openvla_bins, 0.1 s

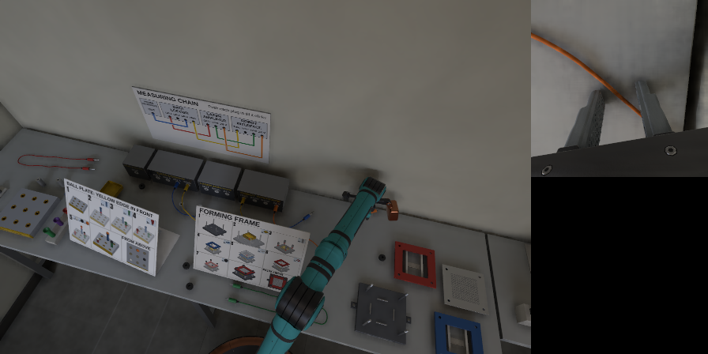R 413 175 1411, -2 57 82, 14 -81 56, 34. Base. Camera 1268, 1 -57 -82

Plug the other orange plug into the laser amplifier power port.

128 128 129 128 128 128 80 128 128 128
